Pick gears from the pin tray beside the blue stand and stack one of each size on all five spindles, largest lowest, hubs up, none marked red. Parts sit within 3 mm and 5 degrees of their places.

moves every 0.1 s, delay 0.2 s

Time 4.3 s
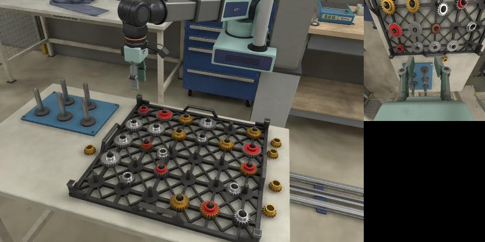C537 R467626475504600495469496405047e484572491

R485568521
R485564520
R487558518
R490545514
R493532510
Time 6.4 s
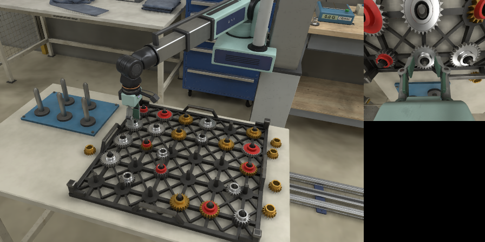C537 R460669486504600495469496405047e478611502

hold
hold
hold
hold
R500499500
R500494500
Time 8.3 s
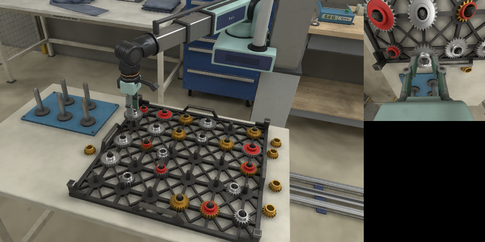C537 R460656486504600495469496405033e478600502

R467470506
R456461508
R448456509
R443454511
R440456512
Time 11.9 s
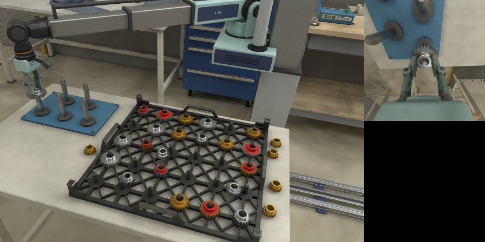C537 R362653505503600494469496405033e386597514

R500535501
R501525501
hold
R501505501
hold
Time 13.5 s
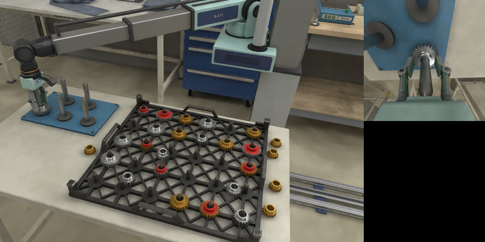C537 R362664506503600494469496405048e386607514

R500440500
R503446498
R509456495
R523470489
R537481483
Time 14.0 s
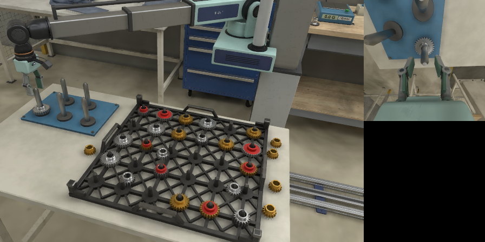C537 R363644505503600494469496405048e387588514

R552489476
R561494471
R566498469
R568500467
R568500467
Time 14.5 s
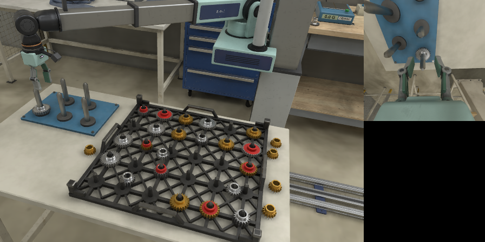C537 R382638496503600494469496405048e405584506

R568500467
R567500468
R567501468
R566503469
R566507469
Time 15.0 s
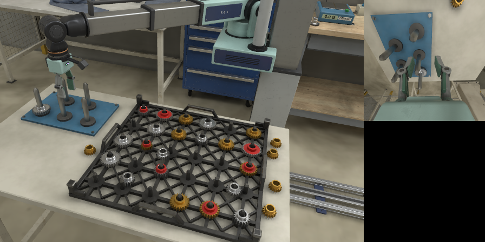C537 R406638484503600495469496405048e430584496

R565515469
R563525470
R560533472
R557537473
R552538475
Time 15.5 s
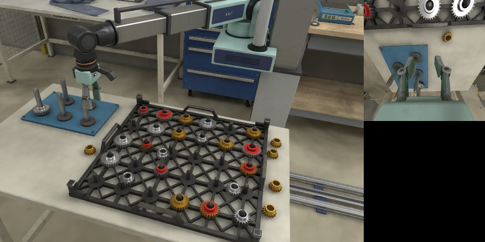C537 R432643472503600495469496405048e453590486

R546535477
R536527483
R526519488
R515511493
hold
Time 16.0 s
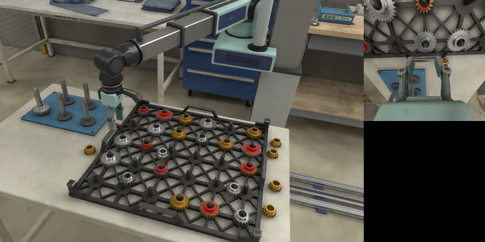C537 R450656463503600495469496405048e469601479

hold
hold
hold
R500505500500500500503
R500512500500500500503
R500521500500500500503
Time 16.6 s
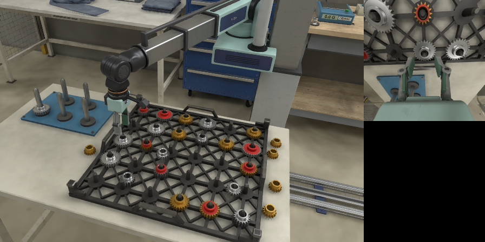C537 R453659462503600494469496405048e470602479

R500527500500500500496
R500525500
R500520500
R500512500
hold
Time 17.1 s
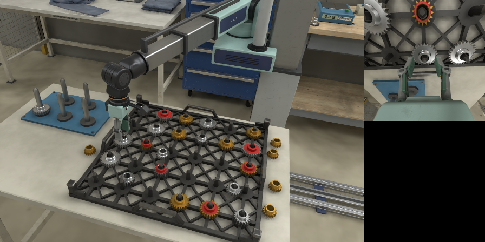C537 R453667462503600495469496405047e470610478

hold
R500500500500500500469
R500500500
hold
hold
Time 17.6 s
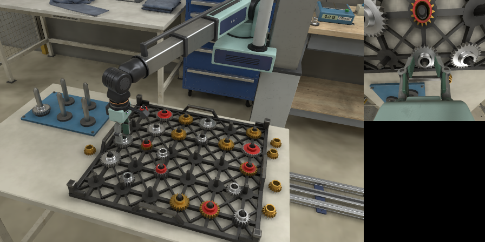C537 R453669462503600494469496405047e470611478

hold
hold
R500499500
R500495500
R500488500
R500476500
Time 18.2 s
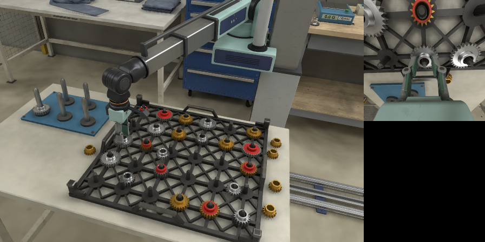C537 R453668462503600495469496405033e470611478

R500467500
R501466500
R501472500
R501482500
hold
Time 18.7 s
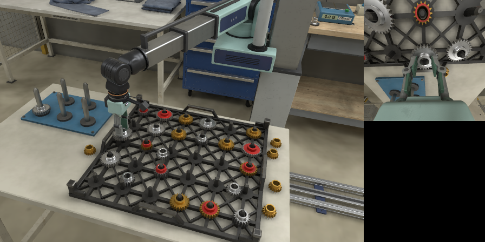C537 R453658462503600494469496405033e470602478

hold
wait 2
R496495504
R491490508
R483481516
R475473523
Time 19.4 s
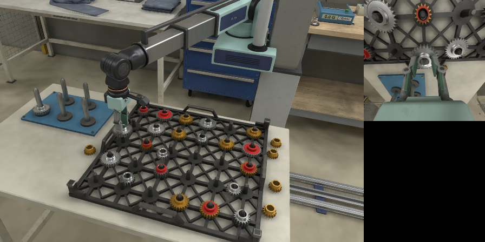C537 R452656463503600495469496405033e470599479

R467464530
R461459536
R457457539
R455458541
R454464542
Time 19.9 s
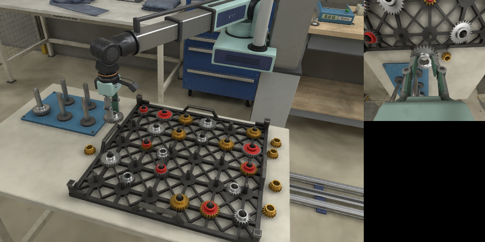C537 R441644472504600494469496405033e459588489

R453471543
R450482545
R448490547
R447495549
R446497551
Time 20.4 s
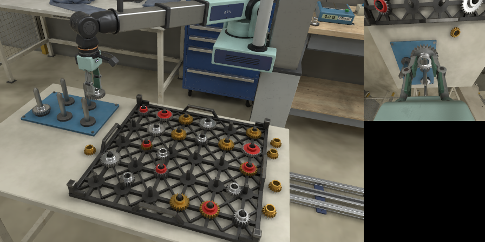C537 R423633489504600494469496405033e442579504

R445498551
R444499551
R444500551
R445500550
R450504546
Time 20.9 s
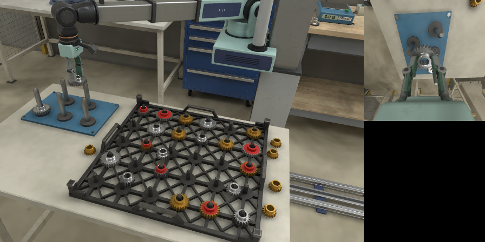C537 R399632511504600494469496405033e422579521

R457508539
R470515527
R482519516
R491520508
R496520504
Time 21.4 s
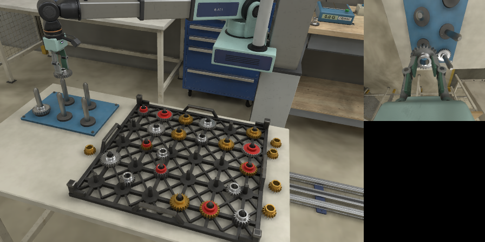C537 R384635525504600494469496405033e407582533

R499518501
R500517500
R501519499
R500525501
R500535501
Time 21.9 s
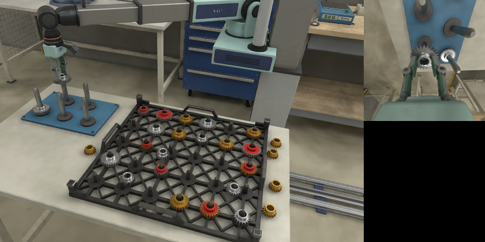C537 R382643526503600494469496405033e406589534

R500543502
R500547502
R500546502
R500536502
R501525502
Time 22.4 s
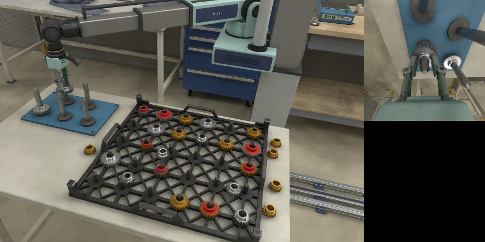C537 R382660526503600494469495405033e406604534

R501513502
hold
hold
hold
R500499500500500500500
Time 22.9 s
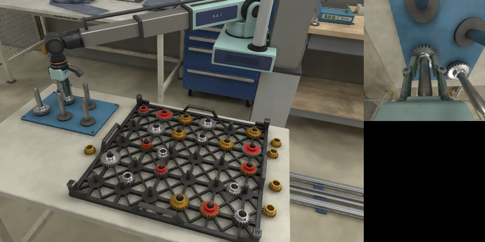C537 R382667526503600494469495405033e406609534

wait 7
R500499500500500500515
R500500500
hold
hold
hold
R500496500
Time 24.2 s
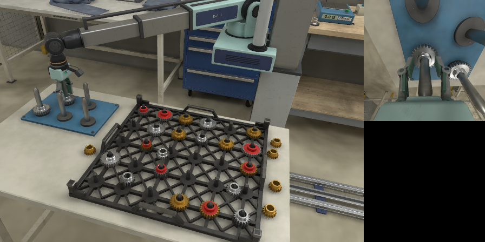C537 R382667526503600494469495405049e406609534

R501491500
R501477501
R501461500
R500448500
R500440500
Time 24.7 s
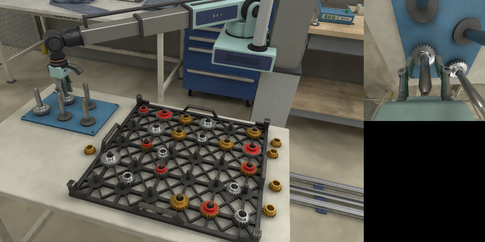C537 R382661526503600494469495405049e407604534

R502444497
R506452493
R514466481
R524478467
R533488454
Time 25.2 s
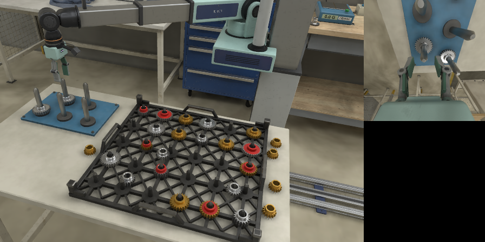C537 R385640523503600494469495405049e408586532

R540494445
R544498440
R546500437
R547501436
R547501436
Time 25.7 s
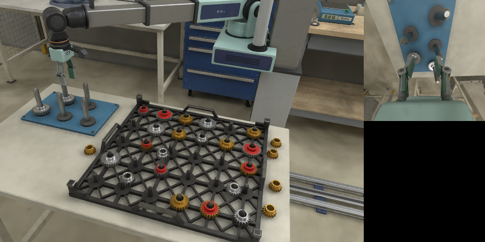C537 R399638503503600494469496405049e422584514

R547501437
R547501437
R546506438
R545512438
R544521440
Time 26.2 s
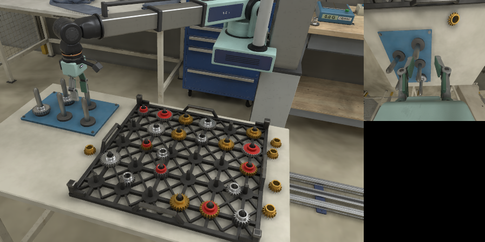C537 R417638478503600494469496405049e438584492

R543526441
R543530442
R542531443500500500500
R540532446
R537530449
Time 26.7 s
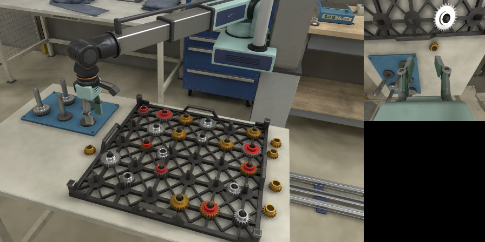C537 R434648455503600495469496405049e453593471

R530526458
R523519469
R514512481
R507506490
hold
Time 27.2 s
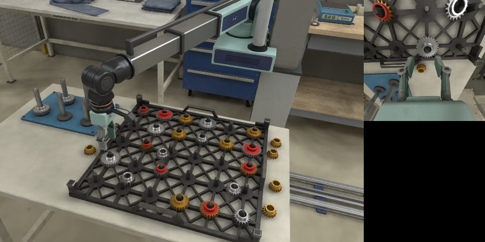C537 R446657439503600495469496405049e462601456

hold
hold
hold
R500506500500500500503
R499512500
R499522500
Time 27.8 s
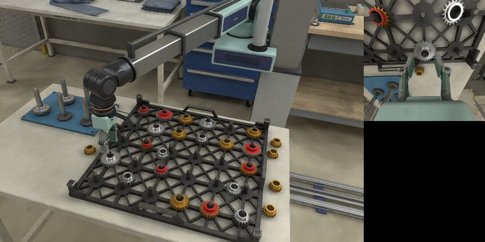C537 R446659438503600495469496405049e463602455

R499527500
R499525500500500499495
R499520500
R500512500
R500506500500500500500
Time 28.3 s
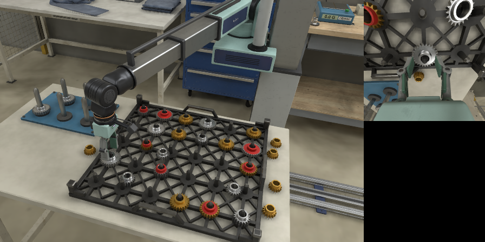C537 R446667438504600495469496405047e462610455

hold
R500500500500500500469
hold
hold
hold
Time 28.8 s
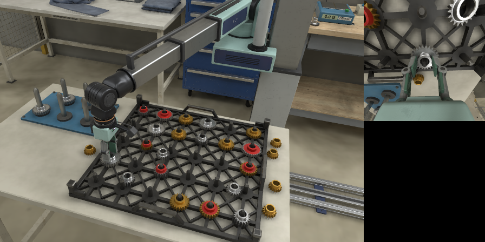C537 R446669438504600494469496405033e462611455

R500499500
R500495500
R500488500
R500476500
R500467500
R500466500
R500472500
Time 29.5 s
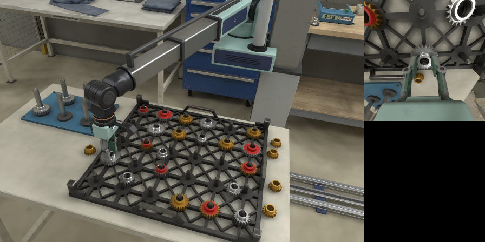C537 R446665438504600495469496405033e462606455

R500482500
hold
R500496500
hold
hold
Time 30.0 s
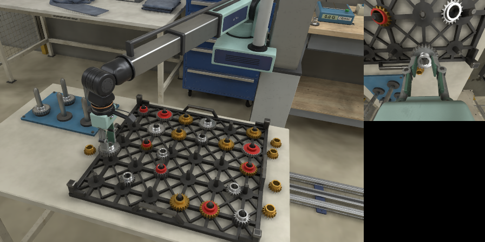C537 R446656438504600495469496405033e462600455

hold
R496496504
R491493510
R481486520
R471479530
R462473540
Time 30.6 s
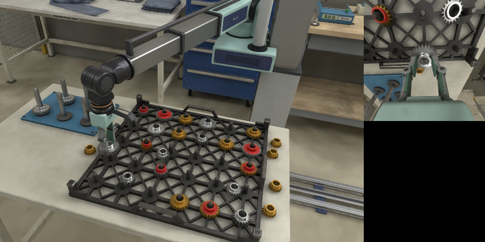C537 R444655440504600495469496405033e460599457

R457469546
R453467549
R451466551
R450465552
R450467553
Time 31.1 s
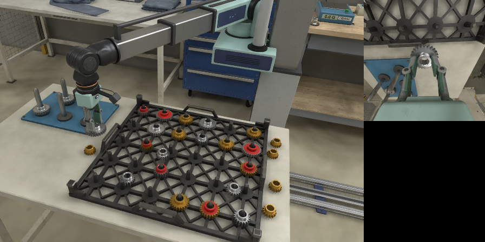C537 R427643457504600494469496405033e445589473

R450471553
R450476554
R448485555
R447492556
R447498554
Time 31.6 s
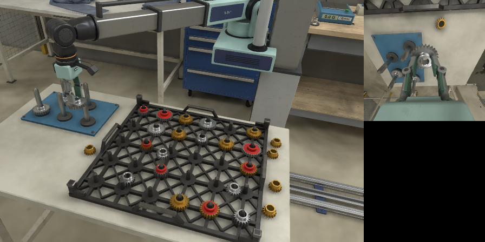C537 R407633478504600494469496405033e428579491

R451503550
R462511539
R474518527500500501500
R487521515
R494521507
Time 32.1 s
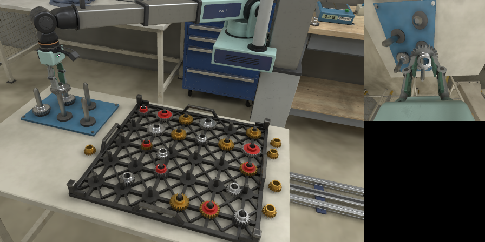C537 R389635496504600494469496405033e412581507

R498519502
R500518500
R500519499
R500523499
R500533499
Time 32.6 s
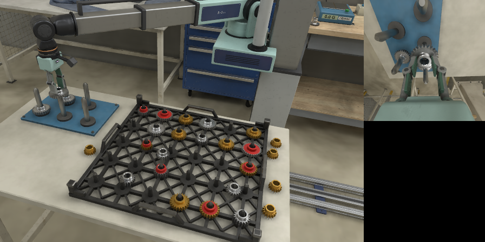C537 R388644498504600494469496405033e411589508

R500543499
R500549500
R500549500
R500538500
R500526500
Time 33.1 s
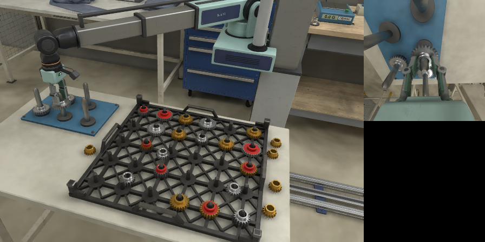C537 R388660498504600495469496405033e410603508

R500513500
R500506500
hold
hold
R500502500500500500515
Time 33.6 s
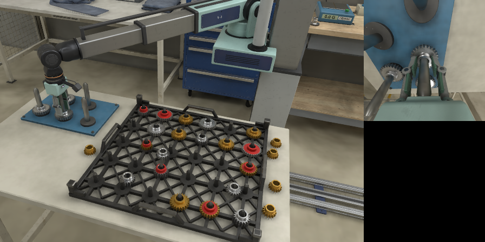C537 R388667498503600494469496405033e410609508

hold
hold
hold
hold
hold
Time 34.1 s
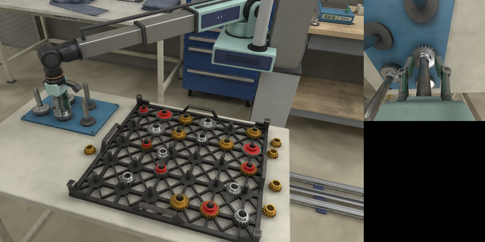C537 R388667498503600494469496405049e410610508

R500496500
R501490500
R501478500
R500463500
R500449500
R499440500
R503443500
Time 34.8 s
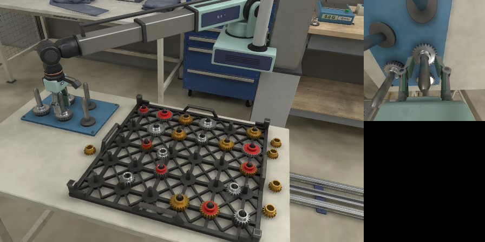C537 R388657498503600494469496405049e411601508

R508452499
R521465496
R538476493
R555486490
R567493488
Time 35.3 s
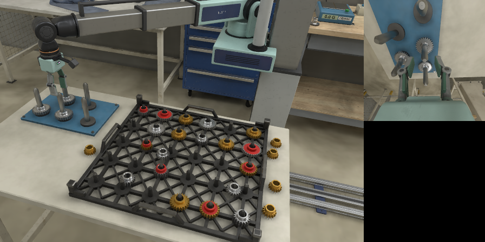C537 R391640497503600494469496405049e416585508

R573498486
R575499486
R576502485
R576505486
R575511486
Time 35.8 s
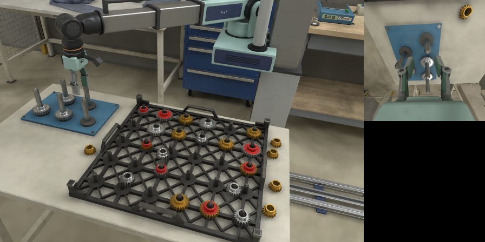C537 R421638491503600494469496405049e442584504

R574518486
R572524486
R572527486
R571529486
R571530487
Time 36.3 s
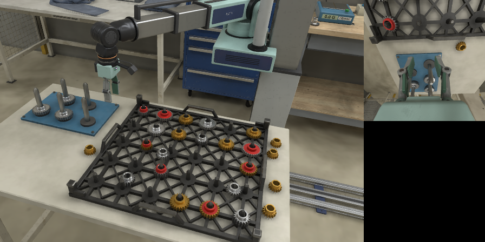C537 R447644486503600495469496405049e469590501

R568529487
R563526488
R552522490
R539516492
R525511495
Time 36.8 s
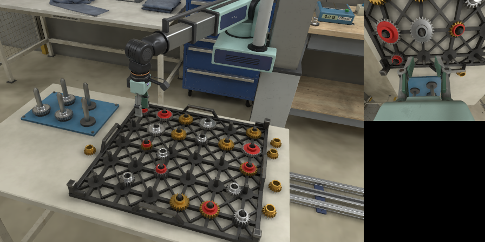C537 R474655481503600495469496405049e493599498

hold
hold
hold
hold
R501505500500500500503
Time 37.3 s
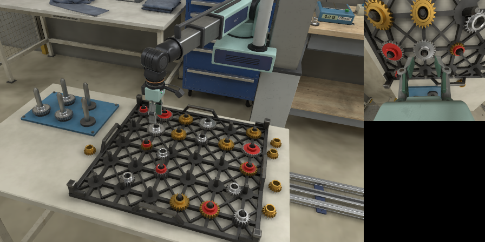C537 R482658480503600494469496405049e498602497

R501512500500500500503
R501521500500500500503
R500527500500500500496
R500526500
R500520501
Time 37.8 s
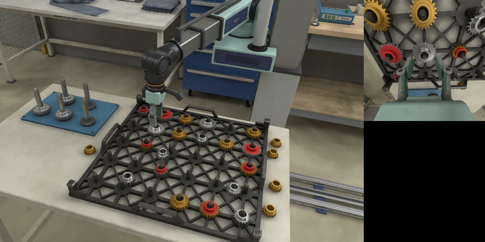C537 R482665480503600495469496405052e498606497

R500512500
hold
hold
R500500500500500500469
hold
